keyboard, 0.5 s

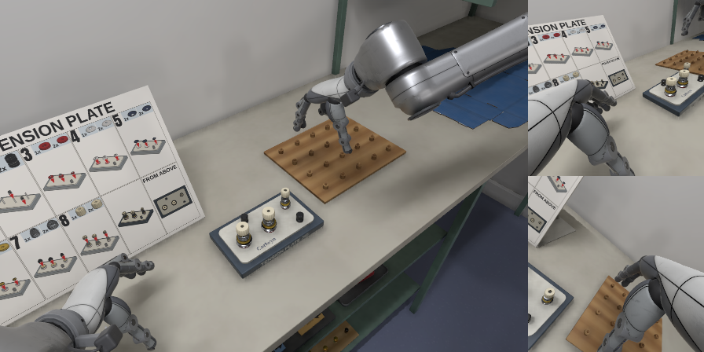R 102 442 593, 0 100 0, -66 0 75, 104, tips 9 -10 133, 26 112 135, 7 112 135, -11 43 71. L -206 523 277, 38 89 26, 31 15 -94, 104, tips 9 10 133, 25 -112 135, 6 -113 135, -11 -113 131. Base. Camera 601, -3 68 73, 100 4 0

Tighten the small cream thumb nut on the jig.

R> d11 r5 w10 q5
